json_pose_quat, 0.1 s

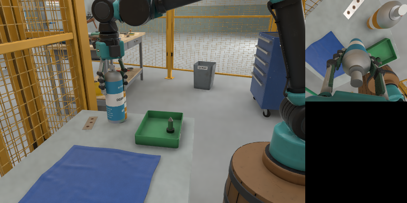R 653 421 1002, 0 0 -100, 0 -100 0, 63. Camera -43 709 1252, 78 -50 -38, -55 -83 -2
{"arm": {"position": [0.653, 0.421, 1.002], "rotation": [0.001, 1.000, -0.001, -0.001], "gripper": 0.063}}

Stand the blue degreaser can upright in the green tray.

{"arm": {"position": [0.632, 0.399, 1.003], "rotation": [0.002, 1.000, -0.001, -0.002], "gripper": 0.054}}
